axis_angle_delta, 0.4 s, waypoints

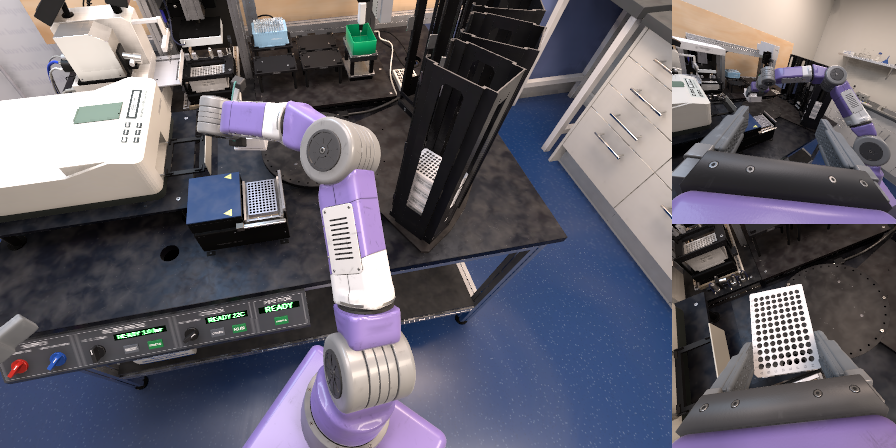R 582 -503 211, 36 -57 -74, -84 -54 1, 81. L 420 49 423, 3 -100 -7, -100 -3 8, 94. Camera 9 -59 810, 31 -46 -83, -83 -56 0

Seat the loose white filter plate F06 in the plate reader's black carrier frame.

right position: 11.3 11.2 1.2; rotation: 0.01 -0.02 1.00 11.6; gripper: 7.4
left position: 0.0 0.0 0.0
